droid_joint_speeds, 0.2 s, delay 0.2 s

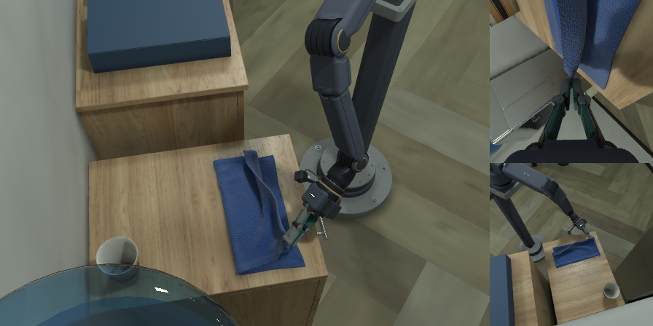R joints -2 97 24 84 -157 64 85, 634 106 667, 82 -15 -56, -45 44 -78, 4. Camera 1124 328 1754, -45 -33 -83, -58 82 -1

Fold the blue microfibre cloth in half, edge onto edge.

[-0.30, 0.18, -0.18, -0.31, 0.18, -0.11, 0.13, 0.94]
